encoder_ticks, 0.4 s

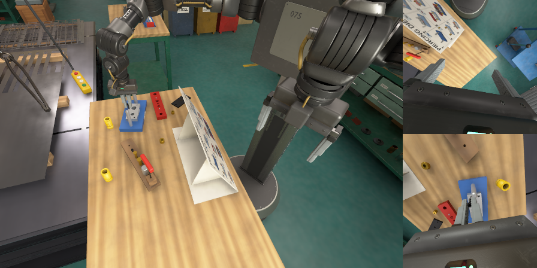R joints 90 55 -116 76 -65 6 -119, 522 -524 1013, 0 0 -100, 77 -64 0, 9. L joints 121 17 -102 97 -85 30 168, 511 132 1317, 0 0 -100, 0 100 0, 110. Torso joints 924. Base. Camera 845 163 1635, -52 -40 -76, -67 74 6
3070,2676,727,2907,1314,2118,698,9,3430,2244,892,3152,1085,2386,3961,110,924,0,0,2048

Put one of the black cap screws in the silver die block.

3014,2706,710,2893,1381,2110,715,0,3430,2244,890,3150,1085,2386,3959,110,924,0,0,2048
